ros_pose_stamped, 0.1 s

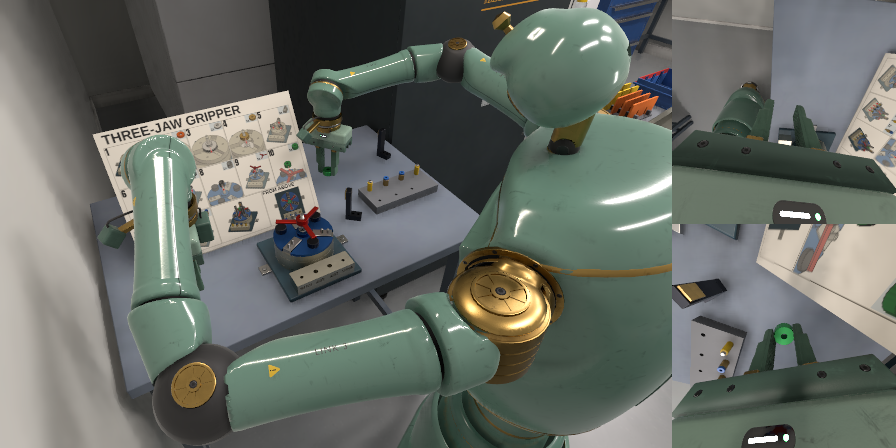R 597 -161 76, 0 0 -100, 98 18 0, 25. L 520 323 168, -1 1 -100, 83 -56 -1, 28. Base. Camera 77 567 685, 42 -62 -67, -83 -56 0
right_pose: {position: {x: 0.5973, y: -0.1606, z: 0.0756}, orientation: {x: -0.641, y: -0.767, z: -0.001, w: 0.001}}
right_gripper: {position: 0.0250}
left_pose: {position: {x: 0.5204, y: 0.3232, z: 0.1684}, orientation: {x: -0.883, y: -0.469, z: 0.002, w: 0.006}}
left_gripper: {position: 0.0284}
base: {forward: 0.0000, left: 0.0000, turn_left: 0.000}

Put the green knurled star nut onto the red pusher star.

right_pose: {position: {x: 0.5964, y: -0.1593, z: 0.1256}, orientation: {x: -0.641, y: -0.767, z: -0.001, w: 0.001}}
right_gripper: {position: 0.0000}
left_pose: {position: {x: 0.5199, y: 0.3235, z: 0.1684}, orientation: {x: -0.883, y: -0.469, z: 0.002, w: 0.006}}
base: {forward: -0.0001, left: -0.0001, turn_left: 0.000}
